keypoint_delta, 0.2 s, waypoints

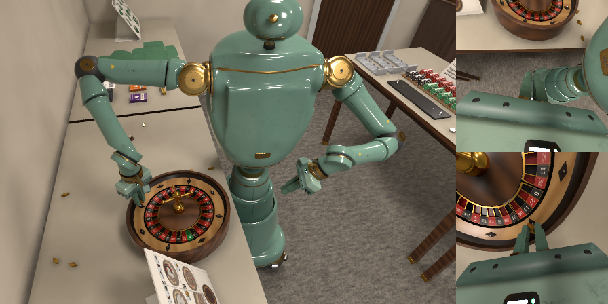R -287 825 626, 1 100 0, -56 0 -83, 13. L 215 767 633, -66 75 1, 3 0 100, 4. Base. Camera 1754, 2 68 73, 100 -3 0

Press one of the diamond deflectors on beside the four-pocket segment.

R500503501492500489507500510 L500500500500500505500500496 B500500500
